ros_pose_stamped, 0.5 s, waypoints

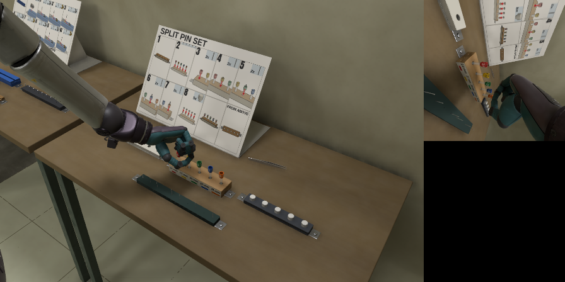R 596 162 85, 20 -74 -64, 97 26 0, 0, tips 18 40 106, 19 50 108, 7 45 65, -10 42 58, -22 41 52. Base. Camera 181 -442 725, 50 62 -61, 78 -63 0
pose: {position: {x: 0.5964, y: 0.1624, z: 0.0849}, orientation: {x: 0.552, y: 0.719, z: -0.256, w: 0.336}}
gripper: {position: 0.0000}
thumb: {thumb_x: 0.0176, thumb_y: 0.0399, thumb_z: 0.1064}
index: {index_x: 0.0194, index_y: 0.0500, index_z: 0.1075}
middle: {middle_x: 0.0066, middle_y: 0.0445, middle_z: 0.0646}
ring: {ring_x: -0.0104, ring_y: 0.0416, ring_z: 0.0578}
little: {little_x: -0.0218, little_y: 0.0411, little_z: 0.0523}
base: {forward: 0.0000, left: 0.0000, turn_left: 0.000}

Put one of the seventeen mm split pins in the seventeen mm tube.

pose: {position: {x: 0.6329, y: 0.2078, z: 0.0777}, orientation: {x: 0.552, y: 0.719, z: -0.257, w: 0.335}}
gripper: {position: 0.0003}
thumb: {thumb_x: 0.0180, thumb_y: 0.0434, thumb_z: 0.1046}
index: {index_x: 0.0201, index_y: 0.0463, index_z: 0.1052}
middle: {middle_x: 0.0066, middle_y: 0.0446, middle_z: 0.0646}
ring: {ring_x: -0.0106, ring_y: 0.0418, ring_z: 0.0576}
little: {little_x: -0.0214, little_y: 0.0411, little_z: 0.0524}
base: {forward: -0.0002, left: 0.0000, turn_left: 0.000}
